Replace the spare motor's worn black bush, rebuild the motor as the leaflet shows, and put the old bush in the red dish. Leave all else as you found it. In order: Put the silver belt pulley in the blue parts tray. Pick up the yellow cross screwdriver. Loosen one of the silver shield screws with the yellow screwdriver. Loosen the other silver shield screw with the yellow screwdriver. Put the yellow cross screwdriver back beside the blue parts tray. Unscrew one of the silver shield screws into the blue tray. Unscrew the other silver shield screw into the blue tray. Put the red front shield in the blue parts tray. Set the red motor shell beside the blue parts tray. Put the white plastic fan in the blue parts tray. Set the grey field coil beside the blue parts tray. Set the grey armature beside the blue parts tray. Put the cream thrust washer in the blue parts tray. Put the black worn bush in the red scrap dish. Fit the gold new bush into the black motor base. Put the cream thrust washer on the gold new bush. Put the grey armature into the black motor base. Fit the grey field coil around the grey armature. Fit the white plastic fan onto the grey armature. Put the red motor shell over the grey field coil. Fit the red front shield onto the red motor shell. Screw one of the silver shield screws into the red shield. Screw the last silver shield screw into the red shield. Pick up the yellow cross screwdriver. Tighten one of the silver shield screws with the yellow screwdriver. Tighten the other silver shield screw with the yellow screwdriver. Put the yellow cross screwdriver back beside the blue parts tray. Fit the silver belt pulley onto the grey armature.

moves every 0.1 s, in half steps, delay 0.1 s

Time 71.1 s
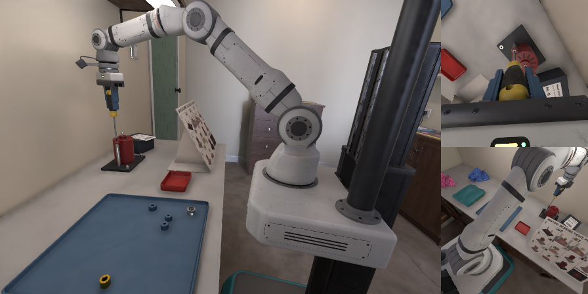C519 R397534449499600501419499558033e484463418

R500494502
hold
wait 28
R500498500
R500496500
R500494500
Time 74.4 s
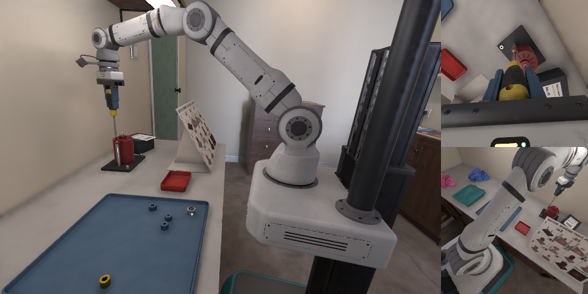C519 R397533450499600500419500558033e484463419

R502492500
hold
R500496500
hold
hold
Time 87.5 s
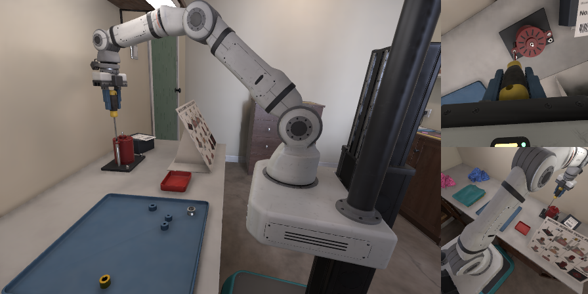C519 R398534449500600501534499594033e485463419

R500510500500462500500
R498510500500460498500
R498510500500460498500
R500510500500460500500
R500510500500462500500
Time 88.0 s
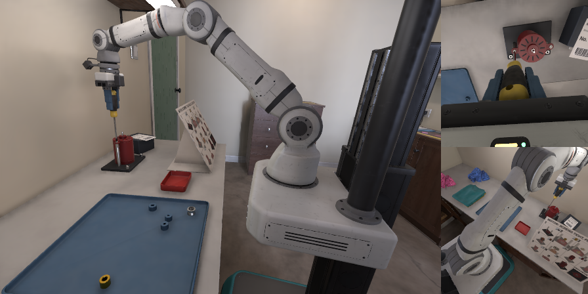C519 R398534449500600500501500600033e484463419

R500510500500462500500
R498508500500462498500
R500510500500460500500
R500510500500460500500
R500510500500460500500
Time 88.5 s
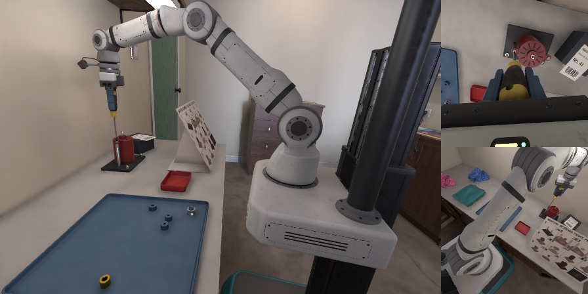C519 R398534449499600500468499595033e485463419

R498510500500462498500
R498510500500462498500
R500510500500460500500
R500510500500460500500
R500510500500462500500
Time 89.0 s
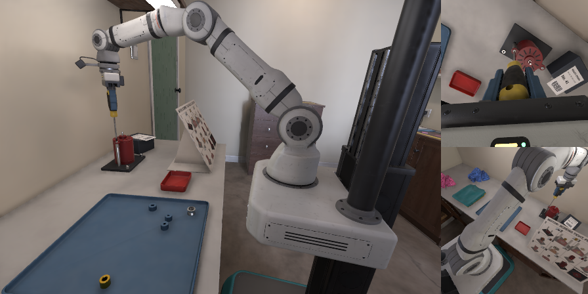C519 R398534450499600500438499579033e485463419

R498508500500462498500
R500510500500460500500
R500510500500460500500
R500510500500462500500
R498510500500462498500
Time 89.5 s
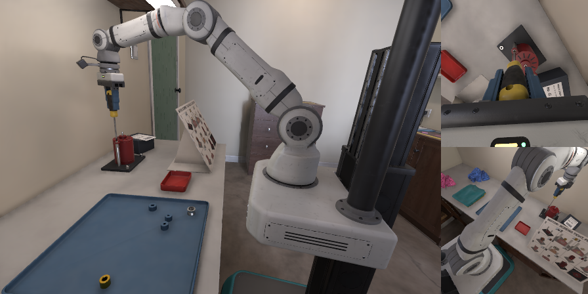C519 R398534450499600500416499554033e484463419

R500510500500460500500
R500510500500460500500
R500508500500462500500
R498510500500462498500
R500510500500460500500
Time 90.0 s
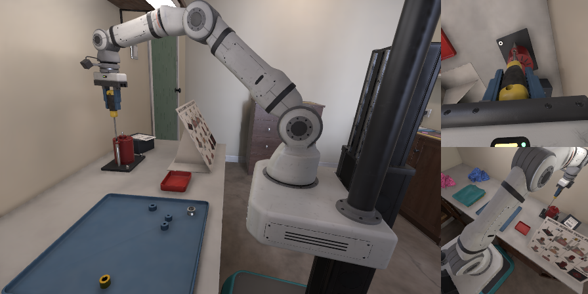C519 R397534450499600500403499524033e484463419

R500510500500460500500
R500510500500460500500
R498510500500462498500
R498510500500462498500
R500510500500462500500
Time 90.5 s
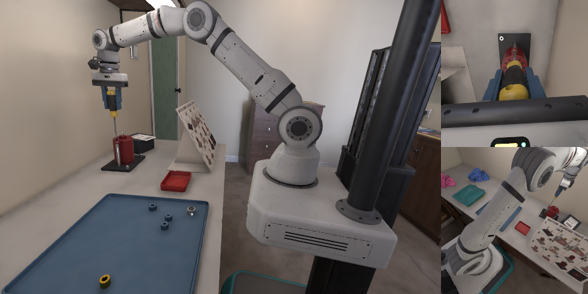C519 R397534450500600499401499490033e484463419

R500510500500460500500
R500508500500460500500
R498510500500460498500
R500510500500462500500
R500510500500462500500
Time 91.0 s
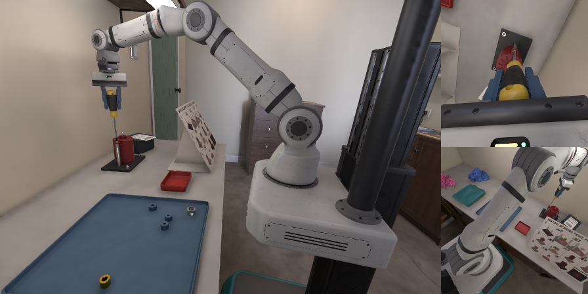C519 R397534449500600499410500457033e484463419

R500504500500472500500
R500498500
R500498500500502500500
R500498500500510500500
R500496500
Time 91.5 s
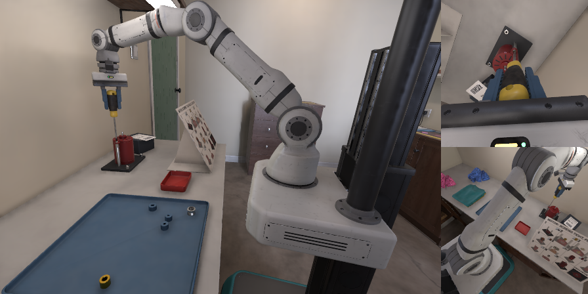C519 R397534449500600499416500446033e484463419

R500496500500504500500
R502494500
R502494500
R500494500
hold
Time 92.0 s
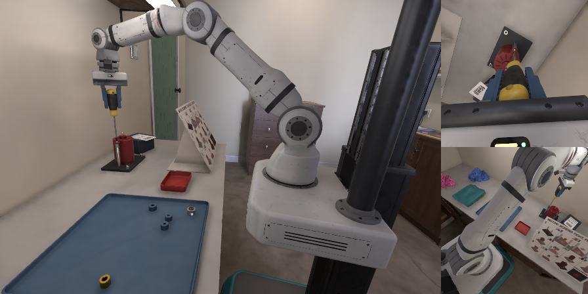C519 R397533449500600499414500448033e484463419

hold
hold
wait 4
R500498500500520500500
R500498500500556500500
R500498500500586500500
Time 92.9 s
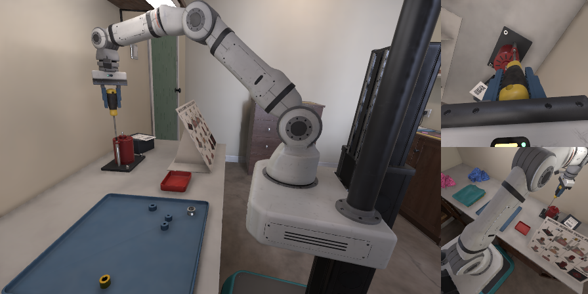C519 R397533449500600499410500456033e484463419

R500500502500596500500
R500498502500596500500
R502498500500596500500
R502498500500598500500
R502500500500598500500
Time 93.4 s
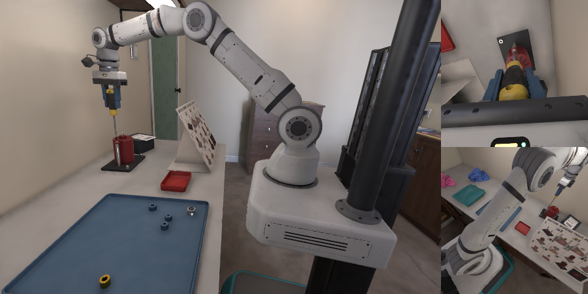C519 R397533450499600500407500537033e485463419

R500500500500596500500
R500500500500596500500
R502498500500596500500
R502498500500598500500
R502498500500598500500
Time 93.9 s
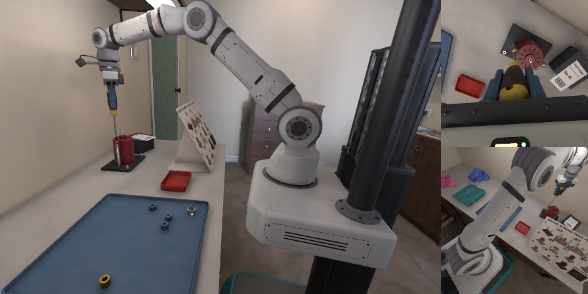C519 R398533449499600500467499594033e485462419

R500498498500598500500
R500500498500596500500
R500500500500596500500
R502500500500596500500
R500498500500598500500
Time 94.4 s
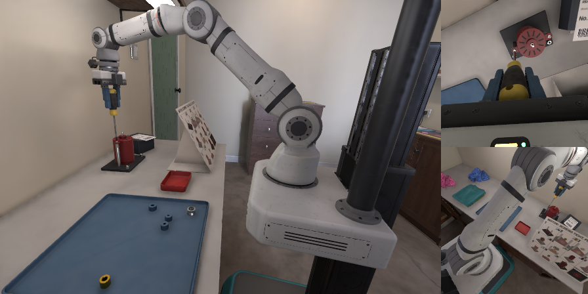C519 R398533449500600501550499587033e485462418

R500498500500598500500
R500498500500598500500
R500500500500596500500
R500498500500596500500
R500500500500596500500
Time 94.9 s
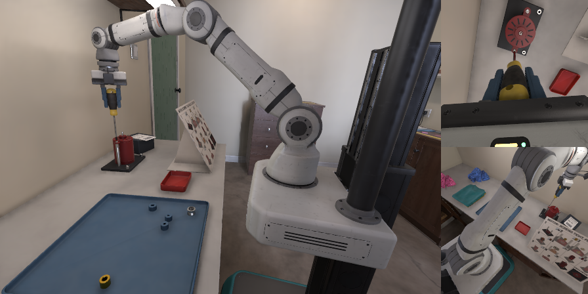C519 R397533448501600501598499520033e484463419

R504498499500598502500
R504498499500598502500
R500498500500598500500
R500500500500596500500
R500502500500596500500
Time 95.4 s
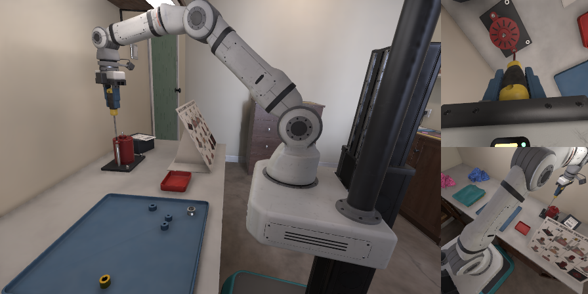C519 R397533448501600500579499439033e484463419

R500498500500576500500
R500498500500542500500
hold
hold
hold
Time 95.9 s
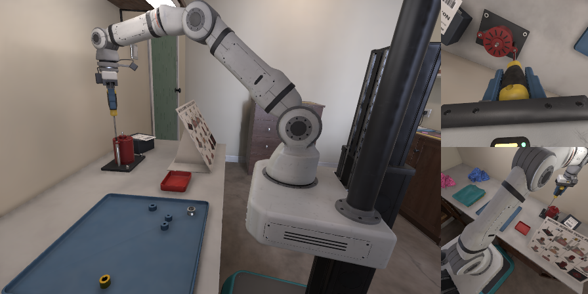C519 R397533448501600500546499411033e485463419

hold
hold
R500502500
R500504502
R500506502
R502504500
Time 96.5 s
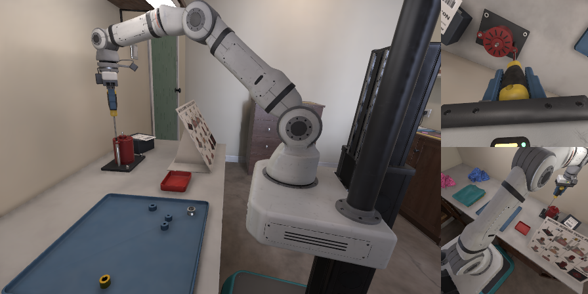C519 R397534449501600500546499411033e484463419

R502504500
R500504500
R500504500
R500506500
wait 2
R500504500
